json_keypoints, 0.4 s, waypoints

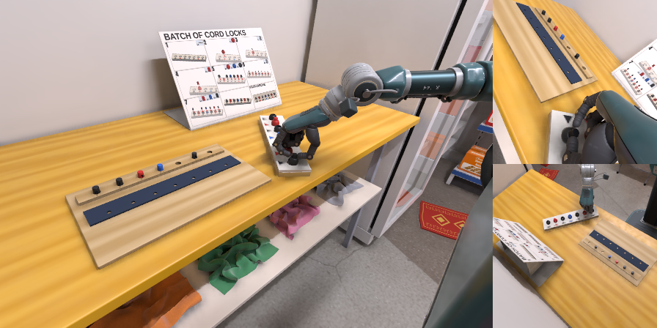R 441 -244 32, 1 7 -100, 90 44 4, 7, tips 18 30 106, 20 60 108, 7 45 63, -10 43 56, -22 42 51. Base. Camera 138 249 367, 57 -62 -53, -71 -70 4
{"arm": {"points": [439.8, -252.2, 152.1, 428.5, -249.9, 31.8, 453.0, -237.8, 32.9], "thumb": [17.5, 29.9, 106.2], "index": [20.3, 59.8, 107.7], "middle": [6.8, 44.6, 62.8], "ring": [-9.9, 43.3, 55.7], "little": [-21.7, 41.8, 50.5]}, "base": [0.0, 0.0, 0.000]}

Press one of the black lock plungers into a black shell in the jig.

{"arm": {"points": [437.6, -251.0, 154.5, 427.1, -248.9, 34.2, 451.9, -236.9, 35.4], "thumb": [17.6, 29.1, 106.8], "index": [20.3, 59.8, 107.6], "middle": [6.8, 44.1, 63.5], "ring": [-10.0, 43.5, 55.6], "little": [-21.2, 41.4, 50.8]}, "base": [0.1, 0.0, 0.000]}
